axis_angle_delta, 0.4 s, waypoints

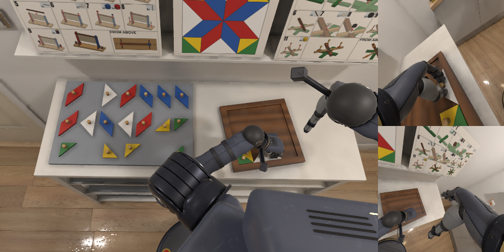R 433 86 465, 0 0 -100, 100 0 0, 96, tips 15 -12 123, 21 106 124, 4 106 125, -13 107 122, -28 104 102. L 456 107 36, 0 0 -100, -75 66 0, 22, tips 15 -29 125, 24 -65 125, 6 -66 125, -10 -40 65, -22 -39 59. Base. Camera -24 141 1057, 33 25 -91, 65 -76 3

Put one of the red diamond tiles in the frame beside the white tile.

right position: 0.0 0.0 0.0
left position: -0.4 0.8 2.2; rotation: -0.33 0.50 0.80 0.7; gripper: 2.2; thumb: 0.0 -0.1 0.0; index: 0.0 0.0 0.0; middle: 0.0 0.1 0.1; ring: 0.0 0.0 0.0; little: 0.0 0.0 0.0
